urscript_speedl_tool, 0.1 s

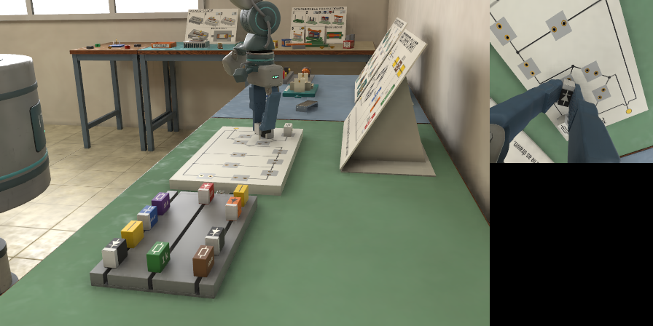R 31 295 1148, 0 100 1, -55 -1 84, 17. Base. Camera 356, -1 32 95, 100 2 0

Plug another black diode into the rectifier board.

speedl(in_tool([0.002, 0.001, 0.040, 0.00, 0.00, 0.00]), a=5)
rq_move(255)
set_base([0.000, 0.000, 0.00])
